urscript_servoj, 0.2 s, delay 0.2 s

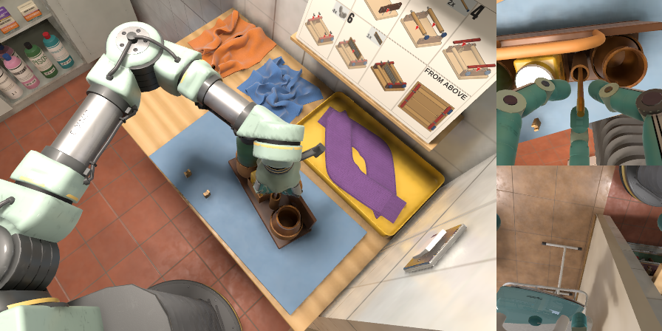R joints 93 76 -76 116 -130 132 83, 381 -410 283, 0 0 -100, 0 100 0, 142, tips 0 -82 147, 71 41 147, -71 41 147. L joints 95 51 -101 110 -123 96 -28, 489 262 180, 9 0 -100, 52 -85 4, 20, tips 0 18 146, 15 -9 146, -16 -9 146. Torso joints 430. Base. Camera 331 43 891, 14 38 -92, 93 -36 0
servoj([1.6167, 1.3272, -1.3245, 2.0304, -2.2716, 2.3020, 1.4517]) # right
rq_move(0) # right
set_thumb([0.000, -0.082, 0.147]) # right
set_index([0.071, 0.041, 0.147]) # right
set_middle([-0.071, 0.041, 0.147]) # right
servoj([1.6646, 0.8852, -1.7588, 1.9119, -2.1430, 1.6742, -0.4912]) # left
rq_move(219) # left
set_thumb([0.000, 0.018, 0.146]) # left
set_index([0.015, -0.009, 0.146]) # left
set_middle([-0.016, -0.009, 0.146]) # left
set_torso([0.430])
set_base([0.000, 0.000, 0.0000])

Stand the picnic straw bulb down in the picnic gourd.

servoj([1.7457, 0.8860, -1.7446, 1.9124, -2.0998, 1.7473, -0.5351]) # left
rq_move(195) # left
set_thumb([0.000, 0.025, 0.146]) # left
set_index([0.022, -0.012, 0.146]) # left
set_middle([-0.022, -0.012, 0.146]) # left
set_base([0.000, 0.000, -0.0002])
